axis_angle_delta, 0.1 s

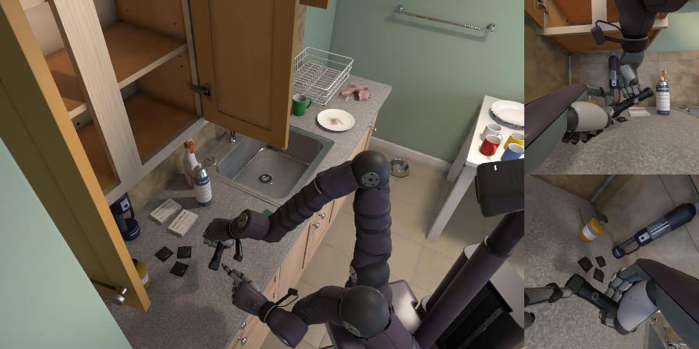R 474 -453 1039, -6 -27 -96, 89 -45 7, 20, tips 15 23 139, 20 59 140, 4 58 140, -12 57 136, -28 56 121. L 429 -334 998, 13 -82 -56, -75 29 -60, 0, tips 34 -88 106, 30 -118 140, 5 -32 67, -9 -29 61, -21 -30 56. Camera 528 279 2095, -19 -69 -70, -97 25 1

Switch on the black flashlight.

right position: 0.0 0.0 0.0; rotation: 0.87 -0.15 -0.47 0.2; gripper: 0.6; thumb: 0.0 3.5 -1.2; index: -0.1 -1.9 -0.7; middle: 0.1 -1.0 -0.4; ring: 0.1 -0.5 -0.2
left position: 0.1 -0.9 0.2; thumb: 0.0 0.0 0.0; index: 0.0 0.0 0.0; middle: 0.0 0.0 0.0; ring: 0.0 0.1 0.1; little: 0.0 0.0 0.0
